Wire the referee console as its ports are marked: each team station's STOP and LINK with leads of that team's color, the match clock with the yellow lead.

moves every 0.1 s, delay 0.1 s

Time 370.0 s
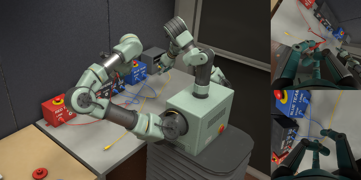C531 R541709655464586535563550441033t500528602i520511646m481512647e550614581 L482651538474579556467438572019t500472601i512497647m488496647e455633457

hold
hold
hold
hold
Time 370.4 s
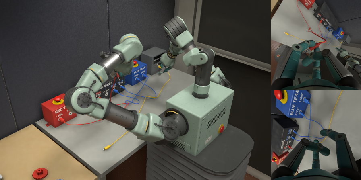C531 R541709655464586535563550441033t500528602i520511646m481512647e550614581 L482651538474579556467438572019t500472601i512497647m488496647e455633457

L506500495499500500500
L511502489498500499500
L517508481496500498500
L520515476494500497500
L516525477493501497500
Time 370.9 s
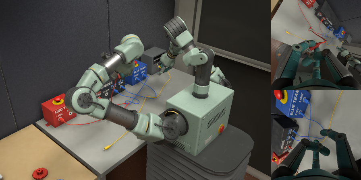C531 R541709655464586535563550441033t500528602i520511646m481512647e550614581 L484652535475580554467440573019t500472601i512497647m488496647e456632455

L508536482492503497500
L499547488492505497500
L493554492492506497500
L489558494492506497500
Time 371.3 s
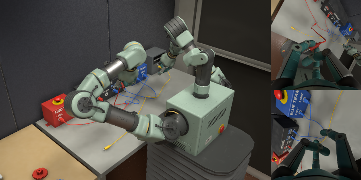C531 R541709655464586535563550441033t500528602i520511646m481512647e550614581 L487664529479585549467447578019t500472601i512497647m488496647e453638452

L486559495492506497500
L480560498492508497500
L473560501493510498500
L463560505493513499500
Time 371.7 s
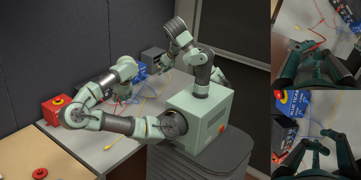C531 R541709655464586535563550441033t500528602i520511646m481512647e550614581 L482682528486589543472455585019t500472601i512497647m488496647e447652451

L456560507493514499500
L451559509493515499500
L449559510494516499500
L449559511494516500500
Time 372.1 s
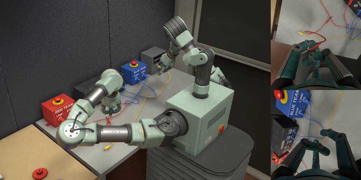C531 R541709655464586535563550441033t500528602i520511646m481512647e550614581 L469700530494593537484462591019t500472601i512497647m488496647e444670448

L449558511494516500500
L453555512494515501500
L457551512494514501500
L464545513494512501500
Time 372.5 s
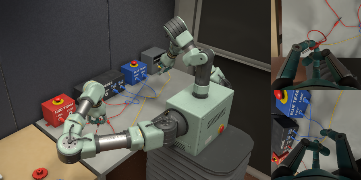C531 R541709655464586535563550441033t500528602i520511646m481512647e550614581 L453718533500595532499468595019t500472601i512497647m488496647e443683448

L469540514494511501500
L473537513494510501500
L476535513494510501500
L480532511495509501500
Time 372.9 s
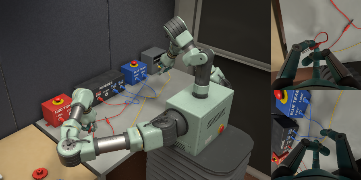C531 R541709655464586535563550441033t500528602i520511646m481512647e550614581 L443731537503597526511474596019t500472601i512497647m488496647e442689454

L483529510496508501500
L488525507497505501500
L493521505
L497518502
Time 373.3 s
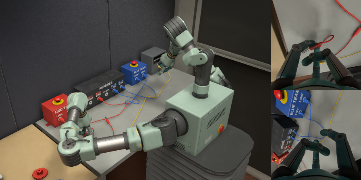C531 R541709655464586535563550441033t500528602i520511646m481512647e550614581 L438741540505598521519479596019t500472601i512497647m488496647e441694458

L499516501
L500513500500500501500
L501510500
hold
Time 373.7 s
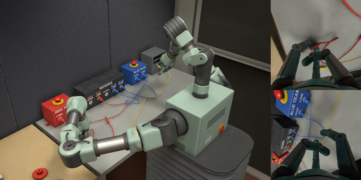C531 R541709655464586535563550441033t500528602i520511646m481512647e550614581 L437746540504598520519479596019t500472601i512497647m488496647e442697459

hold
hold
hold
hold
